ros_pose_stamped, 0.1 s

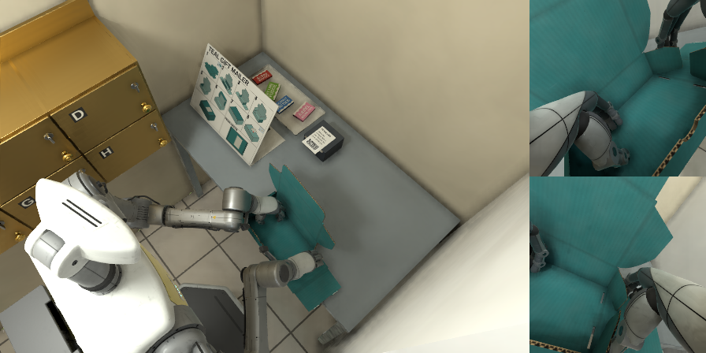R 475 -134 849, 6 9 -99, 96 -28 3, 104, tips 9 -6 134, 23 119 131, 6 108 135, -11 109 131. L 512 63 819, -1 -7 -100, -93 37 -2, 43, tips 14 -21 134, 24 -80 136, 6 -80 135, -11 -81 131. Base. Camera 184 -332 2146, 29 37 -89, 76 -64 -2
right_pose: {position: {x: 0.4751, y: -0.1338, z: 0.8492}, orientation: {x: -0.798, y: -0.600, z: -0.050, w: 0.017}}
right_gripper: {position: 0.1037}
right_thumb: {thumb_x: 0.0093, thumb_y: -0.0063, thumb_z: 0.1337}
right_index: {index_x: 0.0234, index_y: 0.1193, index_z: 0.1308}
right_middle: {middle_x: 0.0063, middle_y: 0.1083, middle_z: 0.1354}
right_ring: {ring_x: -0.0111, ring_y: 0.1085, ring_z: 0.1311}
left_pose: {position: {x: 0.5115, y: 0.0628, z: 0.8188}, orientation: {x: 0.561, y: -0.827, z: 0.027, w: 0.026}}
left_gripper: {position: 0.0427}
left_thumb: {thumb_x: 0.0138, thumb_y: -0.0213, thumb_z: 0.1339}
left_index: {index_x: 0.0244, index_y: -0.0805, index_z: 0.1356}
left_middle: {middle_x: 0.0064, middle_y: -0.0799, middle_z: 0.1351}
left_ring: {ring_x: -0.0115, ring_y: -0.0812, ring_z: 0.1311}
base: {forward: 0.0000, left: 0.0000, turn_left: 0.000}

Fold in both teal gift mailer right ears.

right_pose: {position: {x: 0.4801, y: -0.1073, z: 0.8488}, orientation: {x: -0.779, y: -0.625, z: -0.050, w: 0.024}}
right_gripper: {position: 0.0716}
right_thumb: {thumb_x: 0.0099, thumb_y: 0.0223, thumb_z: 0.1353}
right_index: {index_x: 0.0245, index_y: 0.1050, index_z: 0.1344}
right_middle: {middle_x: 0.0063, middle_y: 0.1013, middle_z: 0.1354}
right_ring: {ring_x: -0.0112, ring_y: 0.1092, ring_z: 0.1314}
left_pose: {position: {x: 0.5102, y: 0.0625, z: 0.8055}, orientation: {x: 0.560, y: -0.828, z: 0.022, w: 0.036}}
left_gripper: {position: 0.0550}
left_thumb: {thumb_x: 0.0138, thumb_y: -0.0196, thumb_z: 0.1343}
left_index: {index_x: 0.0244, index_y: -0.0806, index_z: 0.1357}
left_middle: {middle_x: 0.0073, middle_y: -0.1009, middle_z: 0.1399}
left_ring: {ring_x: -0.0117, ring_y: -0.0809, ring_z: 0.1311}
base: {forward: 0.0001, left: 0.0000, turn_left: 0.000}
